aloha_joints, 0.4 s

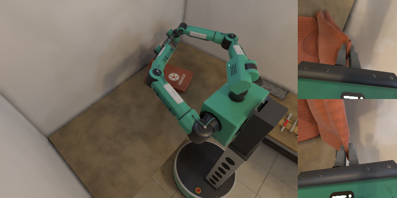R joints 98 39 -93 67 -89 54 -84, 857 -282 290, 60 25 -76, 70 30 65, 7. L joints 104 -2 -102 64 67 -84 1, 769 -58 281, 60 25 -76, 70 29 65, 8. Torso joints 620. Base. Camera -111 734 1242, 48 -39 -78, -66 -75 -3
[1.808, -0.041, -1.780, 1.112, 1.169, -1.469, 0.013, 0.07, 1.713, 0.680, -1.628, 1.162, -1.552, 0.939, -1.472, 0.07, 0.620, 0.000, 0.000, 0.000]

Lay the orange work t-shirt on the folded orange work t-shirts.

[1.796, -0.035, -1.799, 1.211, 1.170, -1.485, 0.108, 0.05, 1.698, 0.769, -1.651, 1.300, -1.589, 0.916, -1.421, 0.04, 0.621, 0.000, 0.000, 0.000]
